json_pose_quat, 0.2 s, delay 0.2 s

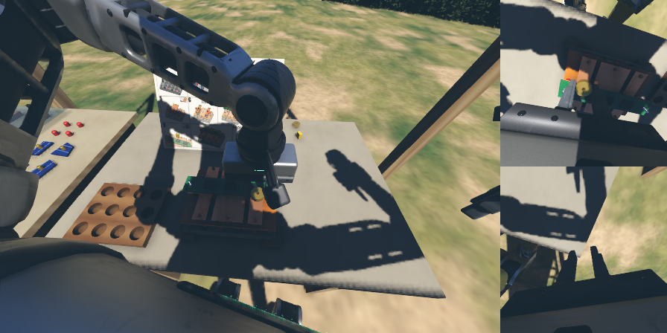R 350 -320 182, 0 0 -100, 72 -69 0, 27. L 290 57 144, 0 -1 -100, -24 97 -1, 29. Base. Head 16 50. Camera 113 22 446, 61 18 -77, 28 -96 0
{"right": {"position": [0.350, -0.320, 0.182], "rotation": [0.000, -0.920, -0.392, -0.001], "gripper": 0.027}, "left": {"position": [0.290, 0.057, 0.144], "rotation": [0.001, -0.118, 0.993, -0.003], "gripper": 0.029}, "base": [0.000, 0.000, 0.000], "head": [0.288, 0.879]}

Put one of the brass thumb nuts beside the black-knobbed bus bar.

{"right": {"position": [0.351, -0.320, 0.182]}, "left": {"position": [0.289, 0.143, 0.154], "rotation": [0.001, -0.367, 0.930, 0.000], "gripper": 0.017}, "head": [0.287, 0.878]}
